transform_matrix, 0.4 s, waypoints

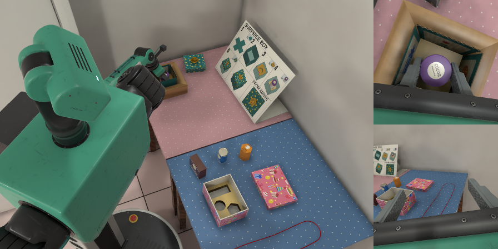R 487 -72 1025, 36 93 -7, 93 -35 7, 110. L -142 768 826, 25 40 -88, 84 -54 -1, 49. Base. Camera 450 -273 2010, -25 55 -80, 91 41 0
right matrix: -0.042 0.933 0.356 0.487 0.092 -0.351 0.932 -0.072 0.995 0.072 -0.072 1.025; gripper: 0.110
left matrix: 0.478 0.841 0.251 -0.142 0.741 -0.540 0.400 0.768 0.472 -0.005 -0.882 0.826; gripper: 0.049
base: 0.000 0.000 0.000

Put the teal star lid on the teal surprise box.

right matrix: -0.042 0.933 0.356 0.487 0.092 -0.352 0.932 -0.071 0.995 0.072 -0.071 1.025
left matrix: 0.472 0.847 0.246 -0.143 0.745 -0.532 0.402 0.767 0.471 -0.006 -0.882 0.835; gripper: 0.064
base: 0.000 0.000 -0.001
